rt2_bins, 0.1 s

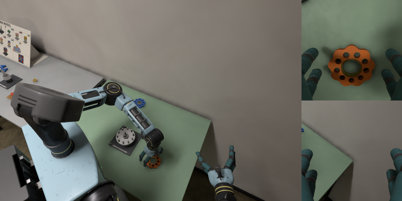R 518 -277 314, 66 72 -20, 72 -55 42, 112, tips 19 -66 131, 19 66 131, -19 66 131, -19 -66 131. L 389 -30 36, 0 7 -100, 100 5 0, 99, tips 19 58 131, 19 -57 131, -19 -58 131, -19 57 131. Base. Camera 98 -368 997, 42 52 -75, 80 -60 3

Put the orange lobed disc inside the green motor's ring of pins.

0 128 128 128 128 128 128 0 128 128 128 128 128 128 128 128 128 128 128 128 129 128 124 128 128 128 27 128 128 128 128 128 128 128 128 128 128 128 128 128 128 128
